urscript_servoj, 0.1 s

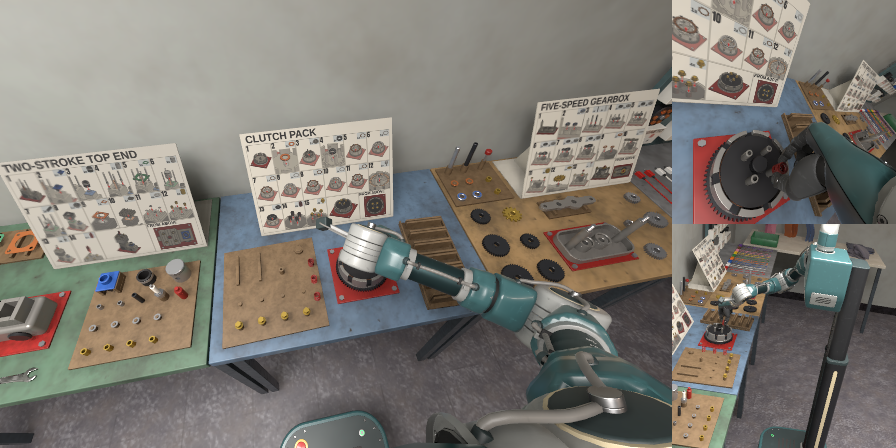R joints 28 41 -56 115 9 -101 97, 468 -180 905, 1 0 -100, 71 -71 1, 5, tips 15 32 125, 16 60 125, 6 43 68, -10 41 61, -21 40 55. Torso joints 814. Base. Head -11 53. Camera 126 -18 1527, 59 -11 -80, -19 -98 0
servoj([0.4934, 0.7191, -0.9716, 2.0090, 0.1511, -1.7706, 1.6948])
rq_move(243)
set_thumb([0.015, 0.032, 0.125])
set_index([0.016, 0.060, 0.125])
set_middle([0.006, 0.043, 0.068])
set_ring([-0.010, 0.041, 0.061])
set_little([-0.021, 0.040, 0.055])
set_torso([0.814])
set_base([0.000, 0.000, 0.0000])
set_head([-0.1924, 0.9243])

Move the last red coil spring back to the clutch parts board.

servoj([0.5246, 0.7115, -0.9836, 2.0278, 0.1700, -1.8085, 1.6998])
rq_move(255)
set_thumb([0.016, 0.037, 0.124])
set_index([0.017, 0.055, 0.124])
set_ring([-0.010, 0.040, 0.061])
set_little([-0.020, 0.040, 0.055])
set_base([0.000, 0.000, -0.0002])
